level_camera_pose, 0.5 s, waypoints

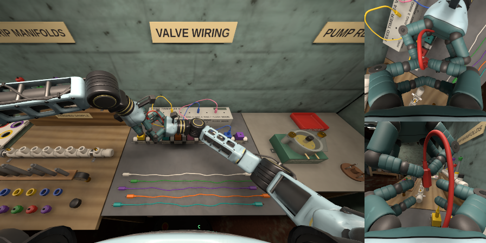R -154 386 317, -98 -17 -7, -5 -10 99, 34, tips 19 -25 110, 19 25 110, -19 25 110, -19 -25 110. L -146 371 315, 17 93 33, 44 23 -87, 5, tips 19 10 107, 19 -11 108, -19 -4 106, -19 4 106. Base. Head 0 49. Camera 590, 0 75 66, 100 0 0
R461596329402483493495490599034t500500500i500500500m500500500r500500500 L463593329517593533544523413005t500500500i500500500m500500500r500500500 B500500500 E500500

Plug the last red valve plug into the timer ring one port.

R477590331401484493495491599034 L463592332516593533549521415000t500485486i500523475m500519477r500480478
